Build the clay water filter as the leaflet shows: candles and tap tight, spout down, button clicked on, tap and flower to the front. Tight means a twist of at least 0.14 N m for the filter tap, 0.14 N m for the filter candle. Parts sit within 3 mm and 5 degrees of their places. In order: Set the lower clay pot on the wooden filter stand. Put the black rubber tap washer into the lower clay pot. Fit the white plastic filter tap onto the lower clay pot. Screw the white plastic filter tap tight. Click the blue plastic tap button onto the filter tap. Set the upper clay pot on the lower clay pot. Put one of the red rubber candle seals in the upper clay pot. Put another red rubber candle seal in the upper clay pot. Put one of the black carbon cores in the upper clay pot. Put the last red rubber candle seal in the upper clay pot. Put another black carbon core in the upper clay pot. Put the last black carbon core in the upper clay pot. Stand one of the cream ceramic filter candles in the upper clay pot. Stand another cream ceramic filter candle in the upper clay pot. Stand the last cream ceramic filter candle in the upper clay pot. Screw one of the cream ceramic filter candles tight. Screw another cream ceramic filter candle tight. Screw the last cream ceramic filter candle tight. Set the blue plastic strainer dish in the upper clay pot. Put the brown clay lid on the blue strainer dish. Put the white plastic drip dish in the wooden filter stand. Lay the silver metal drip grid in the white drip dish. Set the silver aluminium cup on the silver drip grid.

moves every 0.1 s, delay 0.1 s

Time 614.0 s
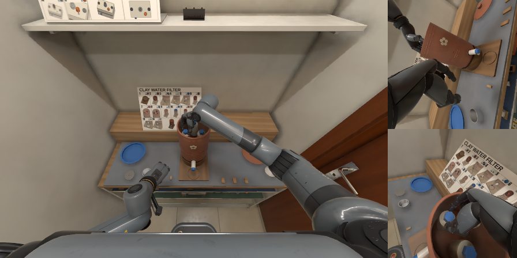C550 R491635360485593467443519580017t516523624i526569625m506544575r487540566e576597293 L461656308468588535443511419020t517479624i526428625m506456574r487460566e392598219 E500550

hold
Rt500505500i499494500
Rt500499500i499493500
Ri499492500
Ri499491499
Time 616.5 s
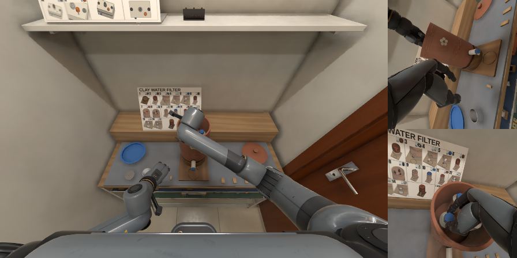C550 R491635359464593499545518588010t515526623i525560626m506545564r487542556e564610282 L461656308468588535443511419020t517479624i526428625m506456574r487460566e392598219 E500550

R500502498499507500500
hold
hold
Rt504512497i499485494
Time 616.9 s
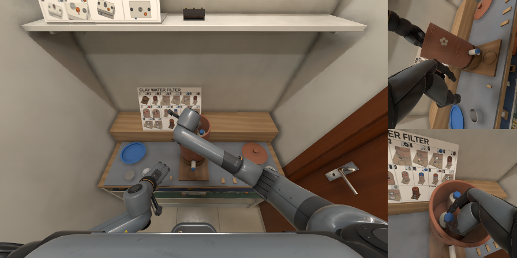C550 R491635359464593502552518583010t515526623i525560626m506545564r486542556e564610282 L461657308468588535443511419020t517479624i526428625m506456574r487460566e392598219 E500550

Rt501504499i499495498
Rt500499500i500501500
Rt500499500i500501500
Rt500498500i500502500
Rt500498500i500502500
Rt501495500i501506499m500500502r500499502
Rt501495500i501511498m500499505r500499505
Rt502498500m500498507r500498506
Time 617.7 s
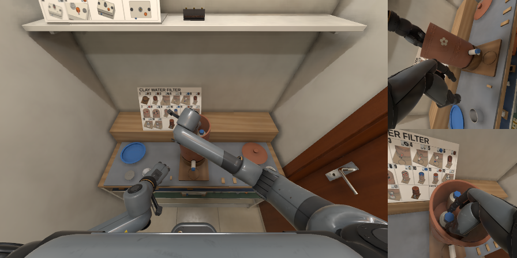C550 R491635359464593502552519583017t515521623i525565626m506545565r487542557e564610282 L461657308468588535443511419020t517479624i526428625m506456574r487460566e392598219 E500550

Rt501501500i500504499m500499507r500499506
Rt501503500i500499500m500500506r500499505
R500500501500496500500t501503500i500497500r500500504
R500500501500490500500
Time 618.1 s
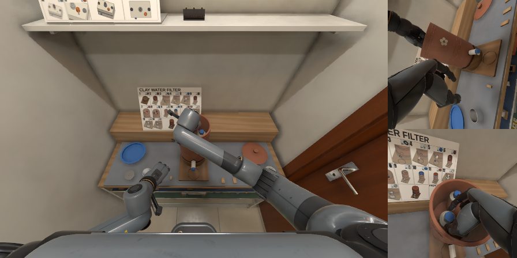C550 R491636358464593501551519584019t516522623i526571624m506544573r487540565e564610283 L461657308468588535443511419020t517479624i526428625m506456574r487460566e392598219 E500550

R500499502500486500500m500500501
R501500502500483500500
R501500502500481500500
R500500502500481500500
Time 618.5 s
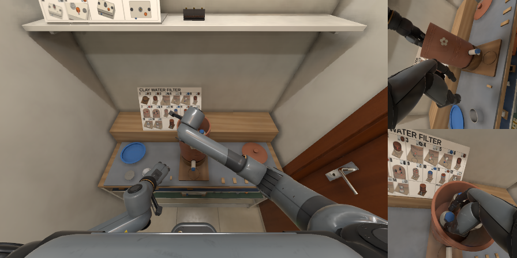C550 R491636359465593493531519593017t517523623i526570624m506544575r487540566e569608283 L461657308468588535443511419020t517479624i526428625m506456574r487460566e392598219 E500550

R500499502500481500500
R499499501500481500500
R499500501500482500500
R499500502500481501500
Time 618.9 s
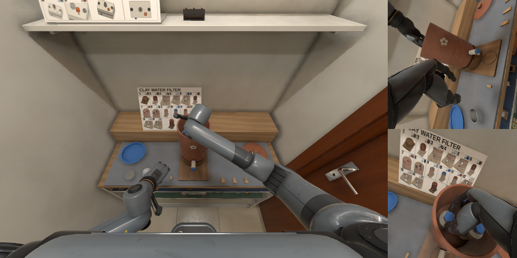C550 R491636359469593483503519598017t517523623i526570624m506544575r487540566e573605285 L461657308468588535443511419020t517479624i526428625m506456574r487460566e392598219 E500550

R500500502500481501500
R500500502500482500500
R500500502500482500500e507489510
R499499501500481500500
